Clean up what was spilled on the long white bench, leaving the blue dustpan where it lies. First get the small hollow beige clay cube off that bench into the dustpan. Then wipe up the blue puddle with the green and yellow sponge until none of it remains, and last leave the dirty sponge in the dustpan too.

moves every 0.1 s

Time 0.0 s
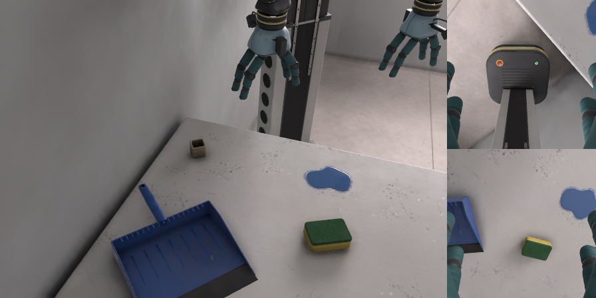C540 R526621449500600500590500543112t519434631i519566631m481566631r481434631e477574508 L619628486500600500410500457112t519566631i519434631m481434631r481566631e677567535

R500499502 L500499501
R501499502500499500500
R504499501498495498500e502507502
R509498501496489495500e504517506 L501500502
R513497500492482491500e508531513 L501500502
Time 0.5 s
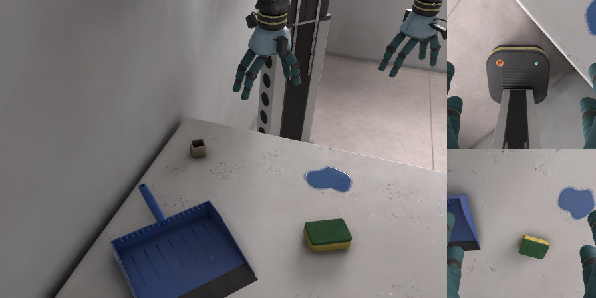C540 R527621449502600499588499547112t519434631i519566631m481566631r481434631e477576508 L619628486500600500410500457112t519566631i519434631m481434631r481566631e677567535

R513496500488476489500e512542522
R507495501483473489500e517551532
R495494503479473491500e522556543
R477496507477475495500e528557553
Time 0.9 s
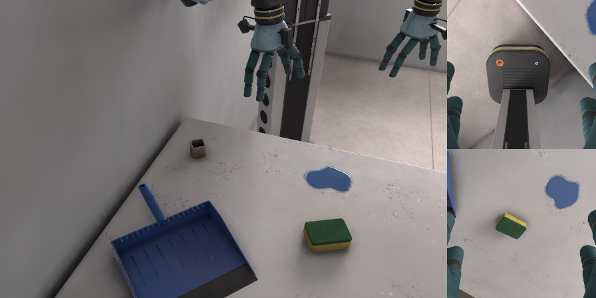C540 R530620448517598486571498570112t519434631i519566631m481566631r481434631e482590517 L619628486500600500410500457112t519566631i519434631m481434631r481566631e677567535

R457500515477480501500e533554562
R438507526479485508500e538547568
R425512539484490515500e541537571
R420516552490494520500e542527569
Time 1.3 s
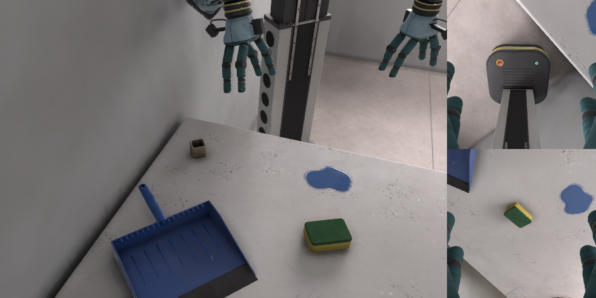C540 R514620453519592466555518581112t519434631i519566631m481566631r481434631e493606538 L619628486500600500410500457112t519566631i519434631m481434631r481566631e677567535

R424517560496497522500e540517563
R434515562501499521500e535510553
R449512555504501517500e527504540
R466508540505501512500e518501526
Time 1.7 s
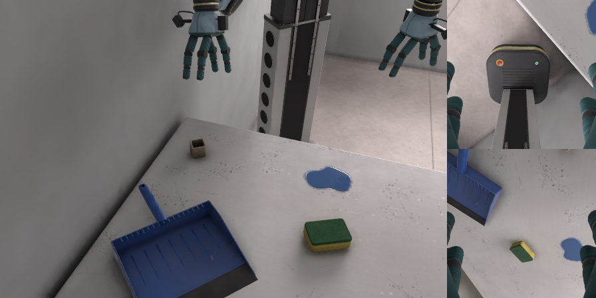C540 R491625471500593463548532582112t519434631i519566631m481566631r481434631e505611557 L619628486500600500410500457112t519566631i519434631m481434631r481566631e677567535

R482504523
hold
hold
hold
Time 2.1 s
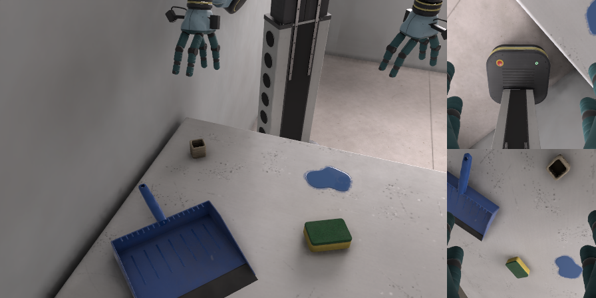C540 R486627477495594466546532583112t519434631i519566631m481566631r481434631e507611560 L619628486500600500410500457112t519566631i519434631m481434631r481566631e677567535

hold
hold
hold
R501499502
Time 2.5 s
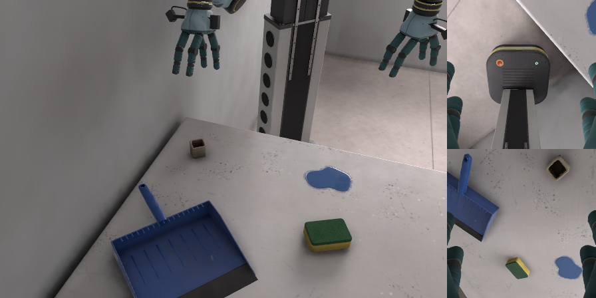C540 R486626477495594467546532583112t519434631i519566631m481566631r481434631e507611560 L619628486500600500410500457112t519566631i519434631m481434631r481566631e677567535

R501498502
hold
hold
hold
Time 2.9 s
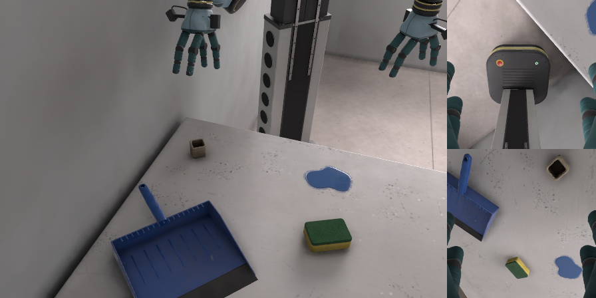C540 R486626477495594466546532583112t519434631i519566631m481566631r481434631e507611560 L619628486500600500410500457112t519566631i519434631m481434631r481566631e677567535

hold
R501502501e501503500 L501502501e500503500
R501507501e501508500 L501507501e500508500
R501514502e500515500 L500514501e500515500
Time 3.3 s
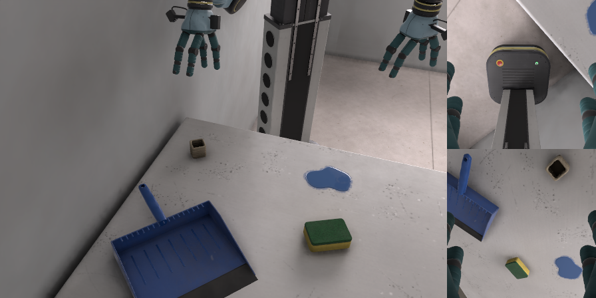C540 R486627477495594466546532583112t519434631i519566631m481566631r481434631e507611560 L619629486500600500410500457112t519566631i519434631m481434631r481566631e677567535

R500521502e500522500 L500521501e500522500
R500528501e501526501 L500528501e500527500
R500532501e502527502 L500532501e500529500
R501531501e502527502 L501532502e500529500
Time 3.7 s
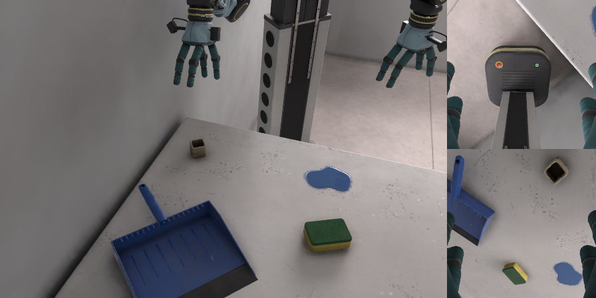C540 R486635477495594466546532583112t519434631i519566631m481566631r481434631e507619561 L619637486500600500410500457112t519566631i519434631m481434631r481566631e677575535

R501529502e501527501 L501530502e500528500
R501527502e500528500 L501528502e500528500
R500527501e500528500 L500528501e500528500
R500526501e499528500 L500526501e500528500
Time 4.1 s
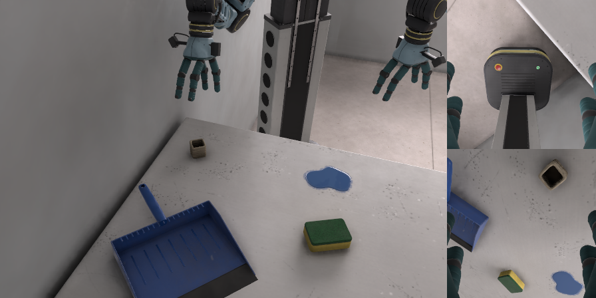C540 R486645477495594466546532583112t519434631i519566631m481566631r481434631e508628561 L619647486500600500410500457112t519566631i519434631m481434631r481566631e677584535

R500527501e499528500 L500527501e500528500
R500528501e500528500 L500527501e500528500
R500527501e500528500 L500527501e500528500
R501526501e500528500 L500527501e500528500
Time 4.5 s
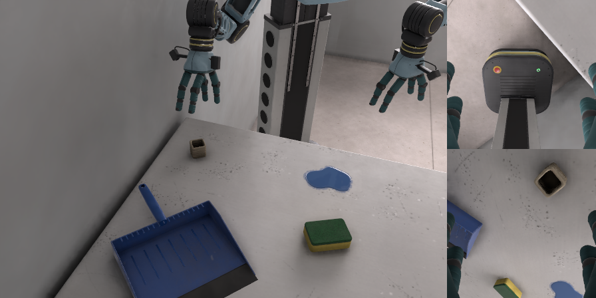C540 R486654477495594466546532583112t519434631i519566631m481566631r481434631e508636561 L619656486500600500410500457112t519566631i519434631m481434631r481566631e677593535

R501526501e500528500 L501527501e500528500
R501526501e500528500 L501527502e500527500
R500526501e500528499 L501526502e501527500
R500526501e499528499 L500526502e500527500
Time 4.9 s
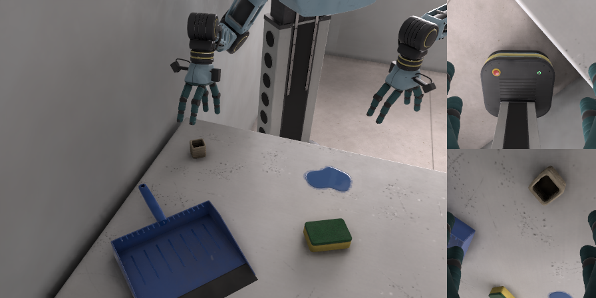C540 R486661477495594466546532583112t519434631i519566631m481566631r481434631e508645561 L619663486500600500410500457112t519566631i519434631m481434631r481566631e677602535

R500526502e499528500 L500526501e500528500
R500527501e500528500 L500527501e500528500
R500526501e500528500 L500526501e500527500
R501522501e498528498 L501522501e501525500
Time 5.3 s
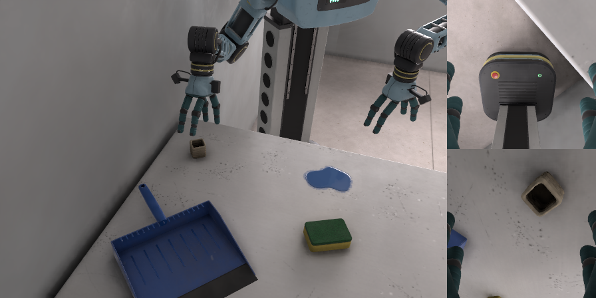C540 R486671477495594466546532583112t519434631i519566631m481566631r481434631e508654561 L619673486500600500410500457112t519566631i519434631m481434631r481566631e677610535

R501515501e497523497 L501516501e501520500
hold
hold
hold
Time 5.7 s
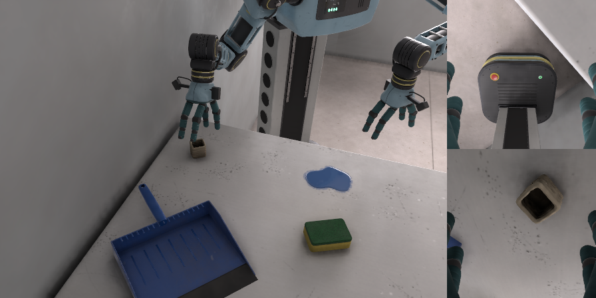C540 R486675477495594466546532583112t519434631i519566631m481566631r481434631e507660560 L619677486500600500410500457112t519566631i519434631m481434631r481566631e677615535

L500500501
hold
hold
R499504502t500505500i500495500m500495500r500505500
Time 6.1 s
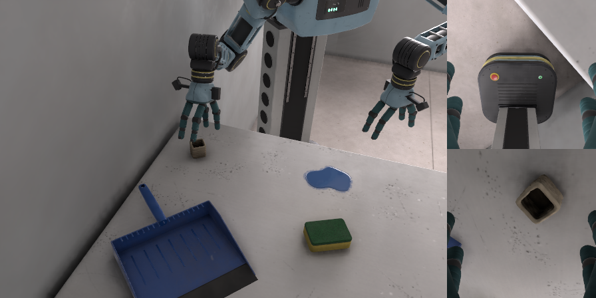C540 R486675477495594466546532583112t519434631i519566631m481566631r481434631e507660560 L619677486500600500410500457112t519566631i519434631m481434631r481566631e677615535

R498509503t500511500i500489500m500489500r500511500e498496509
R496519504500501500500t500512500i500488500m500488500r500512500e496492517
R496527504t500511500i500489500m500489500r500511500e495489521
R496531504t500511500i500489500m500489500r500511500e499491519
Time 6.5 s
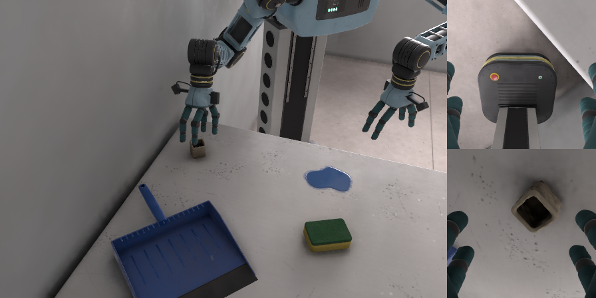C540 R485680477495594467547532582090t519447631i519554631m481554632r481446631e506658564 L619677486500600500410500457112t519566631i519434631m481434631r481566631e677615535

R498531503t500511500i500489500m500489500r500511500
R499525503t500510500i500489500m500489500r500511500
R501518502t500501500i500498500m500498500r500502500
R501511502t500505500i500492500m500492500r500508500
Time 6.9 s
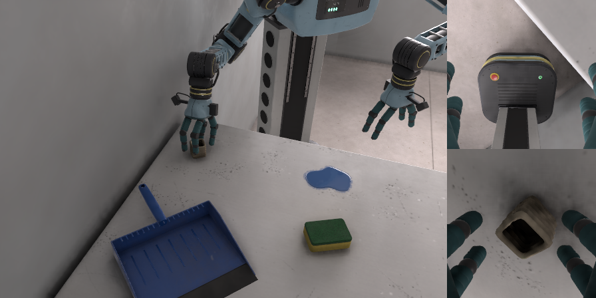C540 R485689478495594467547532582068t519458631i519543632m481543632r481457632e507656568 L619677486500600500410500457112t519566631i519434631m481434631r481566631e677615535

Rt500501500i500499500m500499500r500501500
Rt500505499i500493499m500493499r500507499
Rt500504499i500496499m500496499r500504499
R500499501t500505500i500496500m500496500r500504500
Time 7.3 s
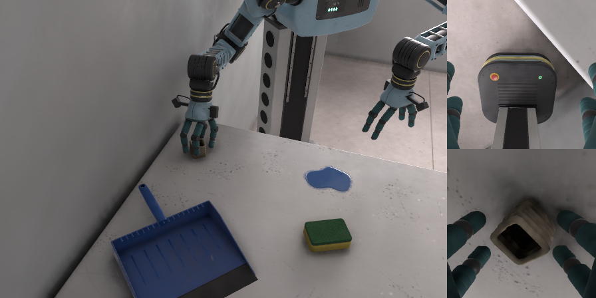C540 R485690478494594467547532582059t519462631i519538631m481537631r481462631e508656568 L619677486500600500410500457112t519566631i519434631m481434631r481566631e677615535

Rt500505500i500495500m500495500r500505500
Rt500505500i500495500m500495500r500505500
Rt500505500i500495500m500495500r500505500
Rt500505500i500495500m500495500r500505500
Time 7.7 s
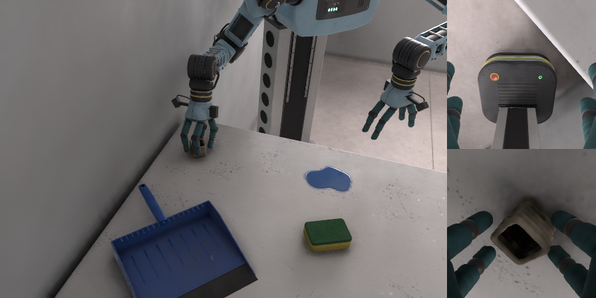C540 R485690478494594467547532582048t519468631i519533631m481533631r481467631e508656568 L619677486500600500410500457112t519566631i519434631m481434631r481566631e677615535

Rt500505500i500495500m500495500r500505500
Rt500505500i500495500m500495500r500505500
Rt500505500i500495500m500495500r500505500
Rt500505500i500495500m500495500r500505500
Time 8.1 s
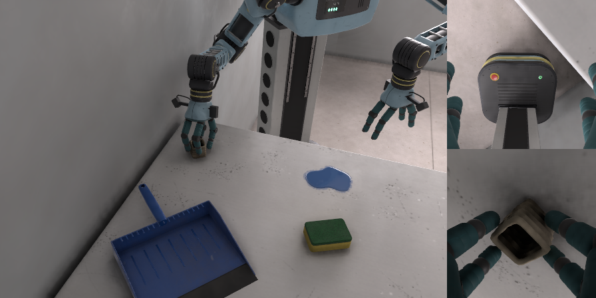C540 R485690478494594467547532582036t519475631i519527631m481527631r481473631e508656568 L619677486500600500410500457112t519566631i519434631m481434631r481566631e677615535

Rt500505500i500495500m500495500r500505500
Rt500505500i500495500m500495500r500505500
R500498501t500499500i500499500m500495500r500505500
R500493501t500498500i500501500m500495500r500505500
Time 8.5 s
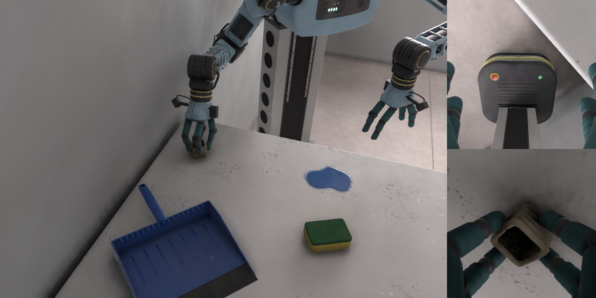C540 R485690478494594467547532582028t519479631i519523631m481521631r481479631e508656568 L619677486500600500410500457112t519566631i519434631m481434631r481566631e677615535

R500486500m500495500r500505500
R500474496m500495500r500505500
R499465493m500495500r500505500e479496486
R499465492m500495500r500505500e473492487
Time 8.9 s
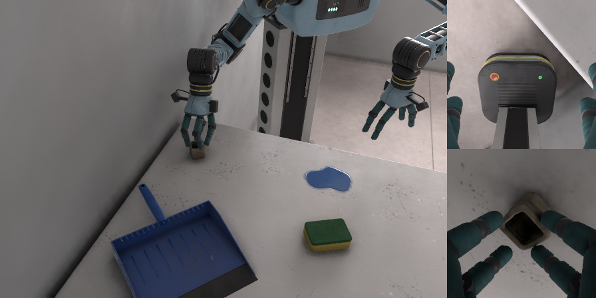C540 R485684477494594466547532582032t519477631i519525631m481516631r481484631e505656566 L619677486500600500410500457112t519566631i519434631m481434631r481566631e677615535

R499472493m500495500r500505500e475491489
R499482496m500495500r500505500
Rm500495500r500505500
Rm500495500r500505500
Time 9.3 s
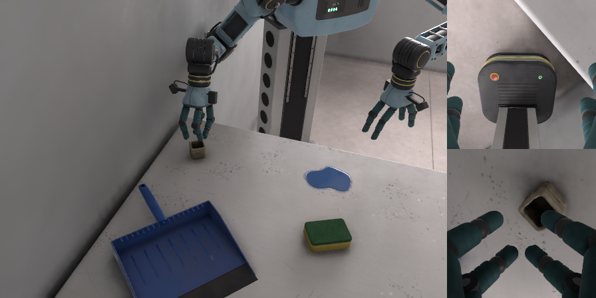C540 R484676475494594467547532582032t519477631i519525631m481510631r481490631e498654563 L619677486500600500410500457112t519566631i519434631m481434631r481566631e677615535

Rm500495500r500505500
Rt500502500i500497499m500498499r500502499
Rt500506499i500490498m500493497r500507497
Rt500505500i500495500m500497500r500503500
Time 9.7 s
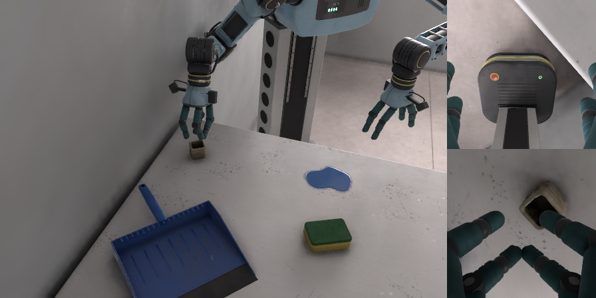C540 R484676475494594467547532582027t519479631i519522631m481507631r481493631e498654563 L619677486500600500410500457112t519566631i519434631m481434631r481566631e677615535

Rt500504500i500496500
Rt500504501i500497501
Rt500504500i500496500
Rt500505500i500496500
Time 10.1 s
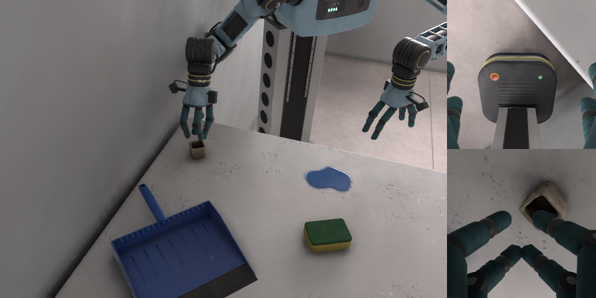C540 R484676475494594467547532582016t519485631i519517631m481507632r481493632e498654563 L619677486500600500410500457112t519566631i519434631m481434631r481566631e677615535

Rt500505500i500495500
Rt500505500i500496500
Rt500505500i500496500
R501499501500499500500t500505500i500496500
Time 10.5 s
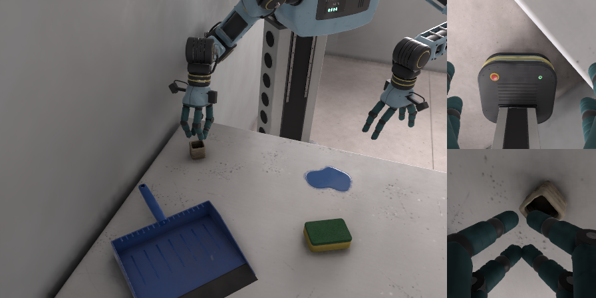C540 R484676475494594467547532582006t519490631i519512631m481507632r481493632e498654563 L619677486500600500410500457112t519566631i519434631m481434631r481566631e677615535

R501499501500494502500t500505500i500496500e501501500
R500500502500486505500i500496500e503502500
R500500502501476509500i500495500e504503500
R500500502501466512500i500499499m500496498r500504498e505504499
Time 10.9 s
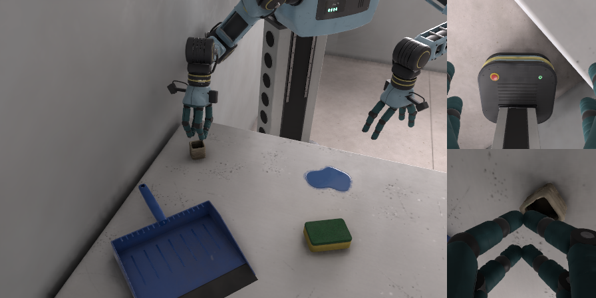C540 R484676475495594466535533587000t519495632i519508631m481507632r481493632e499654563 L619677486500600500410500457112t519566631i519434631m481434631r481566631e677615535

R500500502502457515500t500505498i500494497m500491496r500509496e507505498
R500501503502450517500t500508496i500490495m500487494r500513494e508505498
R500501503503445519500t500510495i500485493m500483491r500517491e509505498
R500501503503443520500e509505498
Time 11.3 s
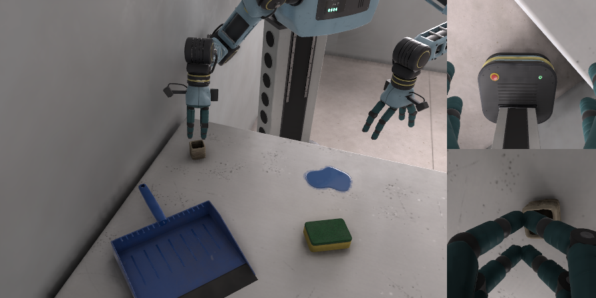C540 R484677476495594466482533593000t519496631i519508631m481506632r481494632e501656563 L619677486500600500410500457112t519566631i519434631m481434631r481566631e677615535

R500501503502444520500e509506498
R500501503502447519500e508506498
R501501503502453517500e507505498
R501501502501460514500e506504498
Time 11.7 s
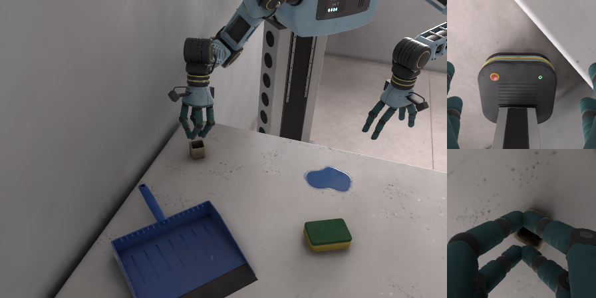C540 R484677476496594466428521566000t519496631i519507631m481505631r481495631e504657562 L619677486500600500410500457112t519566631i519434631m481434631r481566631e677615535

R501501502501469510500e505503498
R500500502500480507500
hold
R500499501500496502500
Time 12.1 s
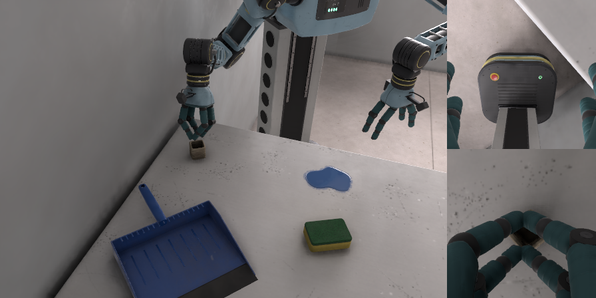C540 R484678476497594465411513544000t519496631i519507631m481505631r481495631e505658562 L619677486500600500410500457112t519566631i519434631m481434631r481566631e677615535

hold
hold
hold
R501500501t500504497i500491495m500489494r500511494
